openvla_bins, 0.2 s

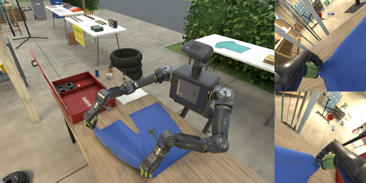R -285 224 1068, -3 82 57, -81 31 -50, 0, tips 17 40 125, 22 54 127, 9 52 126, -13 47 121, -28 49 110. L 50 412 863, -2 82 57, 81 -32 50, 0, tips 13 -51 119, 24 -57 126, 3 -59 126, -12 -51 122, -28 -53 109. Base. Camera 890, 0 -81 -58

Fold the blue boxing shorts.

133 111 120 124 126 131 0 128 128 128 128 128 128 128 128 128 128 128 128 128 128 128 131 119 124 124 126 131 0 128 127 128 128 128 128 128 128 128 128 129 128 128 129 128 128 128 128
